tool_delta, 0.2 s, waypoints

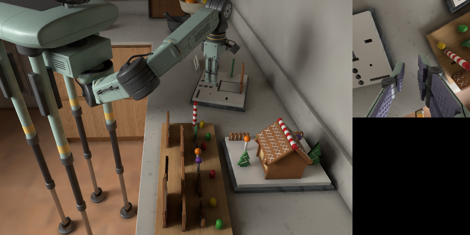R 137 496 939, 0 100 -1, -49 0 -87, 21. Base. Camera 682, 0 59 81, 100 0 0

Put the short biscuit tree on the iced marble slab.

R506557498499499536500 B500500500
